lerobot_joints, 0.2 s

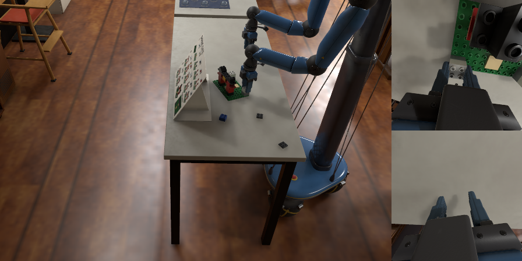R joints 18 -4 106 0 -103 -32, 394 -315 97, 0 0 -100, 25 -97 0, 46. L joints -30 9 82 0 -91 53, 437 9 45, 1 0 -100, 39 -92 0, 30. Torso joints 787. Base. Camera 777 1620 1203, -4 -74 -67, -100 2 4
{"right_j1.pos": 17.7, "right_j2.pos": -3.7, "right_j3.pos": 106.4, "right_j4.pos": 0.1, "right_j5.pos": -102.9, "right_j6.pos": -32.0, "right_grip.pos": 49, "left_j1.pos": -30.1, "left_j2.pos": 9.1, "left_j3.pos": 82.0, "left_j4.pos": -0.1, "left_j5.pos": -90.8, "left_j6.pos": 52.8, "left_grip.pos": 32, "t1.pos": 786.8, "forward.pos": 0.0, "left.pos": 0.0, "turn_left.pos": 0.0}

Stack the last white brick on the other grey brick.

{"right_j1.pos": 17.7, "right_j2.pos": -3.7, "right_j3.pos": 106.6, "right_j4.pos": 0.1, "right_j5.pos": -103.1, "right_j6.pos": -32.0, "right_grip.pos": 49, "left_j1.pos": -30.2, "left_j2.pos": 8.9, "left_j3.pos": 82.1, "left_j4.pos": -0.1, "left_j5.pos": -90.8, "left_j6.pos": 52.9, "left_grip.pos": 0, "t1.pos": 786.5, "forward.pos": 0.0, "left.pos": 0.0, "turn_left.pos": 0.0}
